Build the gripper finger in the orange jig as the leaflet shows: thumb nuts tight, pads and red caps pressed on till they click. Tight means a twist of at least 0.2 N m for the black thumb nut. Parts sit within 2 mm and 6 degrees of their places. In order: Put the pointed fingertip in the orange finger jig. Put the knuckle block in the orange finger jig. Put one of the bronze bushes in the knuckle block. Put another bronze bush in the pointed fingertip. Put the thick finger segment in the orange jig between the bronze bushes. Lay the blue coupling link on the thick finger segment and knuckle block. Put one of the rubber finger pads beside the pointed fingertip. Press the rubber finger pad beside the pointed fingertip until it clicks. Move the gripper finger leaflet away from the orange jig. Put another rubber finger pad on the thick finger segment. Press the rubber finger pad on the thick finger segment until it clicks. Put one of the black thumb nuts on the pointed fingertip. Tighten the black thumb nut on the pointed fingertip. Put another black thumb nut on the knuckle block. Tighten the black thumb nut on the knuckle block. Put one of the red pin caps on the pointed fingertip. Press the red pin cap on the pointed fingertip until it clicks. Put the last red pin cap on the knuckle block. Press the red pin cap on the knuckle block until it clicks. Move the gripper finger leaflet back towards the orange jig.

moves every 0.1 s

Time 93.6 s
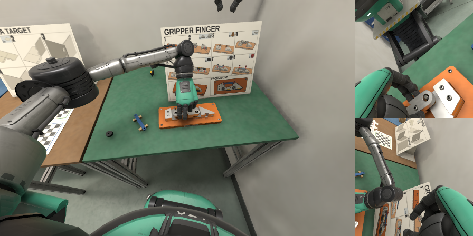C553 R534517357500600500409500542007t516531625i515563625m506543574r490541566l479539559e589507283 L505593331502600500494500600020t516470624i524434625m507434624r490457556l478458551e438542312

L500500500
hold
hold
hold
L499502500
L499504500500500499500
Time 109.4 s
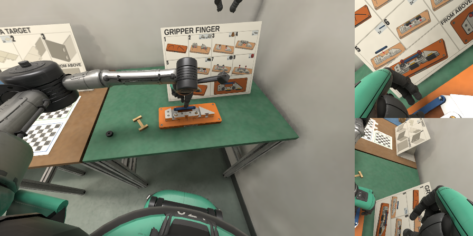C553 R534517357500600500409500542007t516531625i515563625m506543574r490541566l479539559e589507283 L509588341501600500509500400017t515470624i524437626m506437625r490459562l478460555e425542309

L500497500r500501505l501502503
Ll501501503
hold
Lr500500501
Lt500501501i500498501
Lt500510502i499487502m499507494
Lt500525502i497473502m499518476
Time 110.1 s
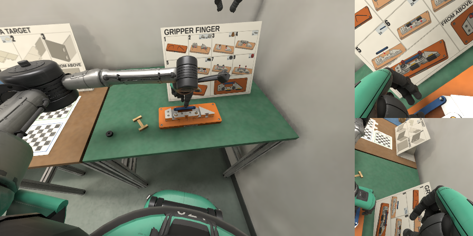C553 R534517357500600500409500542007t516531625i515563625m506543574r490541566l479539559e589507283 L509588341501600500509500400021t515472625i524433627m506439624r490460566l479461559e425541309

Lt500533500i494466499m500519460l500500501
Lt500531497i495472496m501510460
Lt500520496i494484495m501502478
Lm501501492
Lm500500496
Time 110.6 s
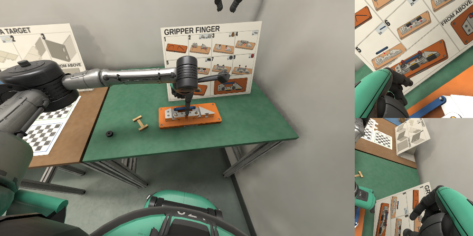C553 R534517357500600500409500542007t516531625i515563625m506543574r490541566l479539559e589507283 L509588341501600500509500400068t515511623i516399625m506457578r490460566l479462559e425541309

Lm500499496
hold
hold
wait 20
L494493504t500498501i500498500
L488486508499500499500t500496501i499500500
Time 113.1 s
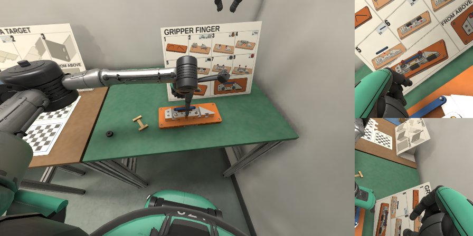C553 R534517357500600500409500542007t516531625i515563625m506543574r490541566l479539559e589507283 L508588342501600500509500400070t515512623i515398625m506456574r490460566l479462559e425541309

L478480515498499499500i500501500
L470477519497499499500t500494501i500504501
L462475524496499499500t500495501i500504501e471486488
L459475527496499499500t500491502i500508502m500500498r500500498l500499498
L458475529497499498500t500495500i500505500m500501500r499500500l500499500
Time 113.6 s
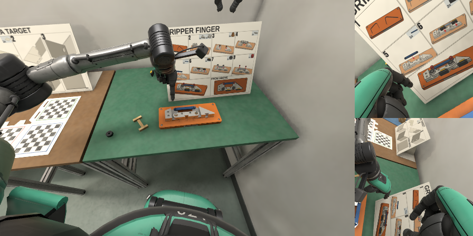C553 R534517357500600500409500542007t516531625i515563625m506543574r490541566l479539559e589507283 L495578350502600495510495401061t515505625i515402626m506456574r490460566l479461559e413536305

L460478531497500498500t500494499i500505499m500500501
L464484536499501497500t500493499i500507499m500500501r500500501l500500501
L468491542500503495500t500498500i500501500
L472497545501505494500t500499500i500501500
L474500545503506494500t500496500i500503500e494501496
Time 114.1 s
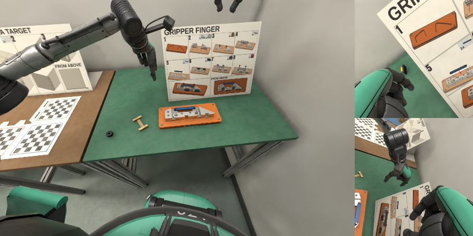C553 R534517357500600500409500542007t516531625i515563625m506543574r490541566l479539559e589507283 L476570371509599492506491401048t515496625i515409626m506456574r490460566l478461559e405535300

L479502540503506495500t500496500i500508500
L483503534503505496500t500496500i500503500
L489503526503504497500t500496500i500503500
L492503521502503497500i500503500
L493503523502504497500t500497500
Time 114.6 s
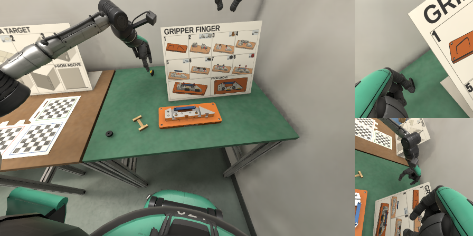C553 R534517356500600500409500542007t516531625i515563625m506543574r490541566l479539559e589506282 L468570387515599494497495400038t515490624i515416626m506456574r490460566l478461559e406535300

L492507529502505497500t500498500
L491515536503505498500t500492499i500507499m500500498r500500498l501500498
L492523541503504498500t500500499i500501500m500499500r499500500l501500500
L492527544503503498500t500501500i500499500m500500501r500500501
L493529544502502498500m500500501r500500501l500500501
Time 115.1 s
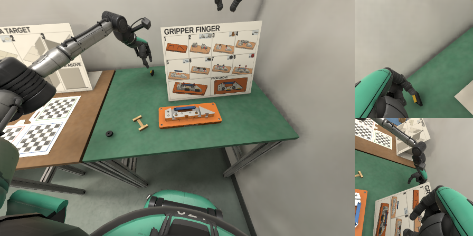C553 R534517356500600500409500542007t516531625i515563625m506543574r490541566l479539559e589506283 L464577403519598496490498401032t515486624i515421626m506456574r490460565l479461559e417539306

L495531536502501498500
L498532526502501499500
L499529515
L501524507
L501514502
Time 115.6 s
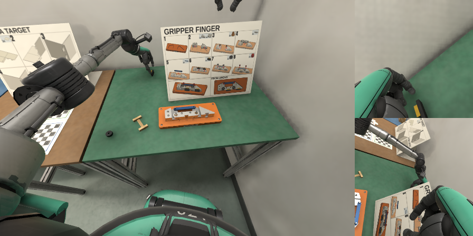C553 R534517356500600500409500542007t516531625i515563625m506543574r490541566l479539559e589506282 L462593417521598497487500401035t515488624i515419626m506456574r490460566l479461559e435542312

L500506500
L500500500
hold
hold
hold
L500504501
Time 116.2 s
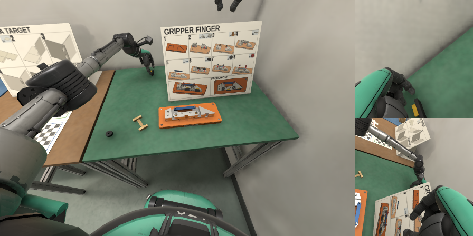C553 R534517356500600500409500542007t516531625i515563625m506543574r490541566l479539559e589506282 L462595417521598497487500401035t515488624i515419626m506456574r490460566l479461559e435543312

L499508502500499500500
L500511501
L500510500
L500506500
hold
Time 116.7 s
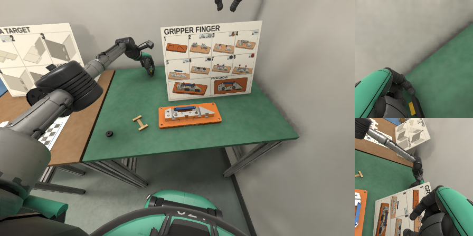C553 R534517356500600500409500542007t516531625i515563625m506543574r490541566l479539559e589506282 L462599418521598497488500401035t515488624i515419626m506456574r490460566l479461559e439544312

hold
Lt500496500i500503500
Lt500491500i500508500
Lt500497500i500502500
Lt501492499i501507499m500500498r500500499l500500499
Lt500498500i500504500m500501500r501500500l500500501
